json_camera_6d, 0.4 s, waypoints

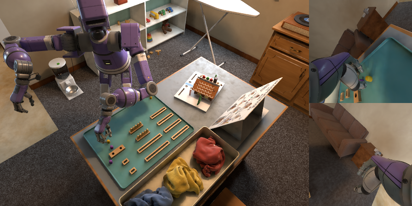R -690 23 1060, 1 65 76, -41 69 -59, 34, tips 15 22 125, 24 71 126, 6 71 125, -10 40 66. L -265 194 1080, 29 79 54, 61 -58 53, 27, tips 15 -26 125, 24 -68 125, 7 -68 125, -10 -40 66. Base. Camera 1816, -1 -65 -76
{"right": {"position": [-0.690, 0.023, 1.060], "rotation": [0.910, 0.308, -0.276, -0.414, 0.691, -0.592], "gripper": 0.034, "thumb": [0.015, 0.022, 0.125], "index": [0.024, 0.071, 0.126], "middle": [0.006, 0.071, 0.125], "ring": [-0.010, 0.040, 0.066]}, "left": {"position": [-0.265, 0.194, 1.080], "rotation": [-0.736, -0.178, 0.653, 0.614, -0.582, 0.533], "gripper": 0.027, "thumb": [0.015, -0.026, 0.125], "index": [0.024, -0.068, 0.125], "middle": [0.007, -0.068, 0.125], "ring": [-0.010, -0.040, 0.066]}, "base": [0.000, 0.000, 0.000]}

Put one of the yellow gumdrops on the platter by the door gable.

{"right": {"position": [-0.690, 0.023, 1.060], "rotation": [0.910, 0.308, -0.276, -0.414, 0.691, -0.592], "gripper": 0.033, "thumb": [0.015, 0.022, 0.125], "index": [0.024, 0.071, 0.126], "middle": [0.006, 0.071, 0.125], "ring": [-0.010, 0.040, 0.066]}, "left": {"position": [-0.265, 0.216, 1.100], "rotation": [-0.732, -0.183, 0.656, 0.620, -0.577, 0.531], "gripper": 0.027, "thumb": [0.015, -0.026, 0.125], "index": [0.024, -0.068, 0.125], "middle": [0.007, -0.068, 0.125], "ring": [-0.010, -0.040, 0.065]}, "base": [0.000, 0.000, 0.000]}
